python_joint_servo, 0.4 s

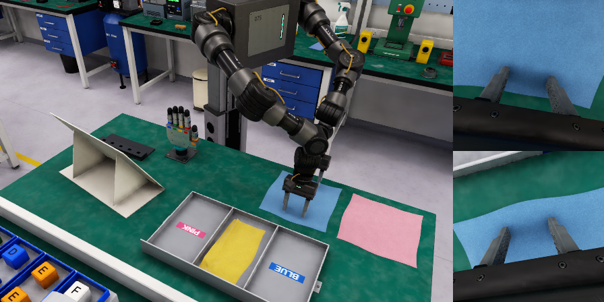R joints 74 16 -115 65 -65 -15 31, 574 -255 19, 10 -24 -97, -93 -38 0, 60. L joints 70 -9 -114 62 -48 -9 93, 506 -89 19, 10 -23 -97, -93 -38 0, 60. Torso joints 886. Base. Camera 1089 -1014 924, -62 52 -59, 64 77 1
right.servo_j([1.287, 0.277, -2.009, 1.137, -1.127, -0.270, 0.541])
right.gripper.move(0.060)
left.servo_j([1.228, -0.153, -1.996, 1.082, -0.832, -0.153, 1.626])
left.gripper.move(0.060)
torso.move(0.886)
base.move(0.000, 0.000, 0.000)

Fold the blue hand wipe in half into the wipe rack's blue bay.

right.servo_j([1.277, 0.269, -2.010, 1.112, -1.119, -0.265, 0.534])
right.gripper.move(0.052)
left.servo_j([1.217, -0.154, -2.001, 1.070, -0.817, -0.158, 1.615])
left.gripper.move(0.053)
